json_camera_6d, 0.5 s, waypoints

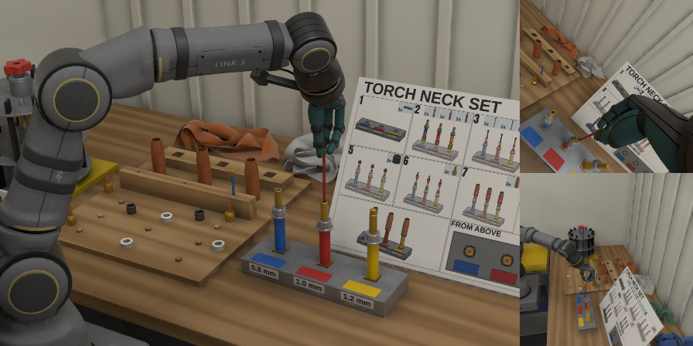R 97 -38 1312, -5 91 40, 51 -32 80, 2, tips 13 31 105, 18 47 104, 4 44 103. Base. Camera 792, -5 -89 -45
{"arm": {"position": [0.097, -0.038, 1.312], "rotation": [-0.860, -0.247, 0.446, 0.507, -0.320, 0.800], "gripper": 0.002, "thumb": [0.013, 0.031, 0.105], "index": [0.018, 0.047, 0.104], "middle": [0.004, 0.044, 0.103]}, "base": [0.000, 0.000, 0.000]}

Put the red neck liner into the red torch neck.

{"arm": {"position": [0.096, -0.029, 1.317], "rotation": [-0.860, -0.247, 0.446, 0.507, -0.319, 0.800], "gripper": 0.000, "thumb": [0.012, 0.034, 0.104], "index": [0.018, 0.045, 0.104], "middle": [0.004, 0.043, 0.102]}, "base": [0.000, 0.000, 0.000]}
